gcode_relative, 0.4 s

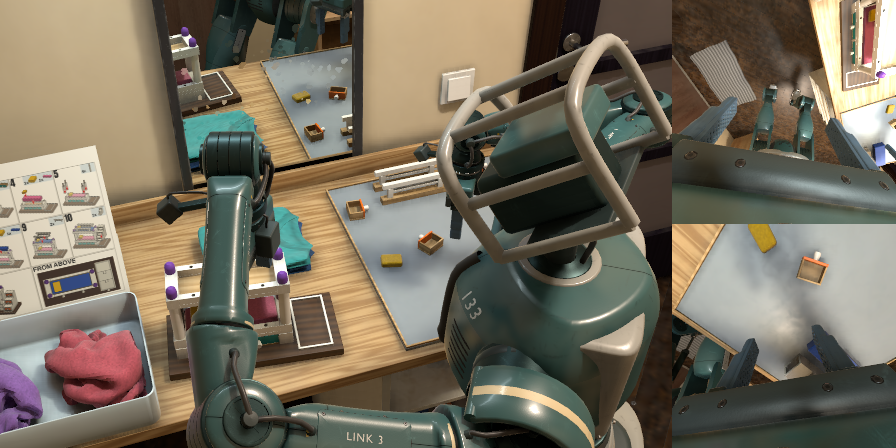R 203 -451 148, 0 0 -100, 3 -100 0, 67. L 406 95 435, 0 0 -100, 0 -100 0, 110. Base. Camera 72 797 1205, 22 -72 -65, -96 -28 -1

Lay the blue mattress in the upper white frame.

T1 G91 G1 X-56.2 Y-39.5 Z-21.0 A0.1 B-0.2 C15.9 S66.9
